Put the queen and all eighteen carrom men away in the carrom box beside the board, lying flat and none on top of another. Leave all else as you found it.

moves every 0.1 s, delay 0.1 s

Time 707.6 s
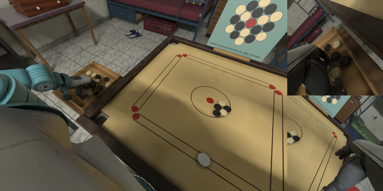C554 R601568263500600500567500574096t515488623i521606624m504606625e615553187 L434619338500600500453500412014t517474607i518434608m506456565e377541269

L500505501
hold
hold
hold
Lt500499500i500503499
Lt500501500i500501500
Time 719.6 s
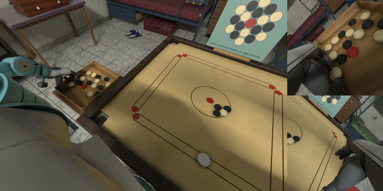C554 R601568263500600500567500574096t515488623i521606624m504606625e615553187 L406619353500600500451500413015t517475606i517433608m506455566e377544269

L500503500t500499500
hold
hold
L500500500i500502499m500500501
Lt500500499i500501500m500500501
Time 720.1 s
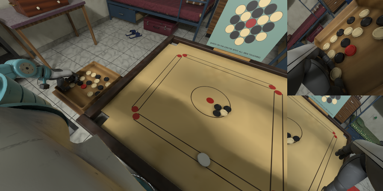C554 R601568263500600500567500574096t515488623i521606624m504606625e615553187 L406620353500600500451500413015t517475607i517433608m506456567e377545269

Lt500501500i500499500m500500499
Lt500502500i500499500m500500499
Lt500502500i500498500
Lt500503500i500497500
Lt499503500
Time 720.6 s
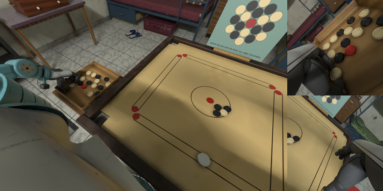C554 R601568263500600500567500574096t515488623i521606624m504606625e615553187 L406620353500600500451500413018t517477607i517431608m506456567e377545269

Lt499501500i499497500m500500503
Lm500500505
Lm500500506
hold
hold
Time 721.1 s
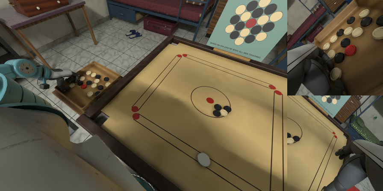C554 R601568263500600500567500574096t515488623i521606624m504606625e615553187 L406620353500600500451500413022t516479607i517428608m506457572e377545269

L500497500m500500501
L500493500
L500486500
L500479500
L501472500e499492493
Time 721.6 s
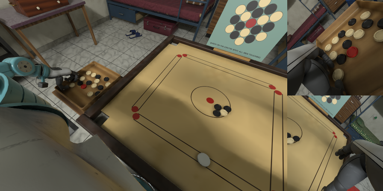C554 R601568263500600500567500574096t515488623i521606624m504606625e615553187 L405616353500600500451500413022t516479607i517428608m506457574e377542268

L503466500
L514463501
L527463501
L540471501500501500500e500489510
L548481501500502500500
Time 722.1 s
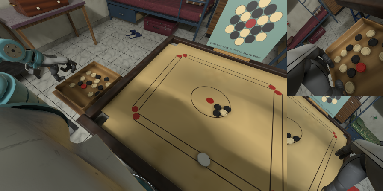C554 R601568263500600500567500574096t515488623i521606624m504606625e615553187 L413598354500600500451500413022t516479607i517428608m506457574e376535268

L553489501500504499500
L555494500500505499500
L555497498500505500500e505503533
L554499498500505500500t500502500i500497500
L554499497500507499500
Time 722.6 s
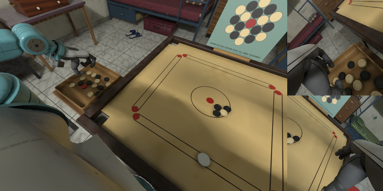C554 R601568263500600500567500574096t515488623i521606624m504606625e615553187 L441594353499600500444500417022t516479607i516427608m506457574e379535284

L554499496500508499500t500502500
L555500495500508500500e517506545
L555500494500508500500
L554499493500509500500
L554500492500509500500
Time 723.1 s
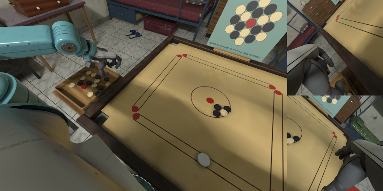C554 R601568263500600500567500574096t515488623i521606624m504606625e615553187 L470593351500600500433500426025t516481607i516425608m506457574e388536308

L554500492500509499500
L554499491500509499500
L553498489500510500500
L554498488500510500500
L553500487500509500500
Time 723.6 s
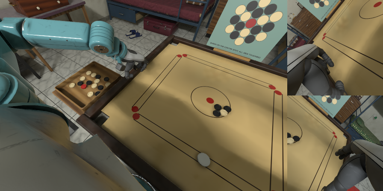C554 R601568263500600500567500574096t515488623i521606624m504606625e615553187 L499593346499600500421500438025t516481607i516425608m506457574e409537330

L553500486500509499500e549499527
L553500485500508499500
L553500484500508499500
L553501483500508500500
L552501482500507500500e554500511
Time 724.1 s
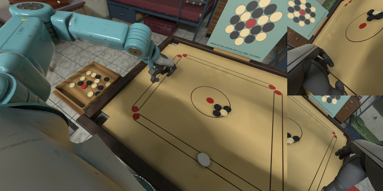C554 R601568263500600500567500574096t515488623i521606624m504606625e615553187 L527593338500600500413500451025t516481607i516425608m506457574e437538341

L552501481501506499500
L551500481501505499500
L550500480500504499500e552500498
L549501479500503499500
L549503478
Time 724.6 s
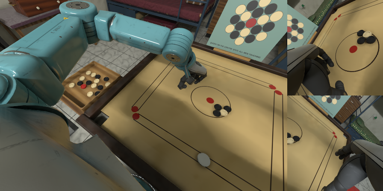C554 R601568263500600500567500574096t515488623i521606624m504606625e615553187 L551593329500600500409500459025t516481607i516425608m506457574e460537343

L549505478
L546508478e547505483
L540511479
L529518484
L518524491
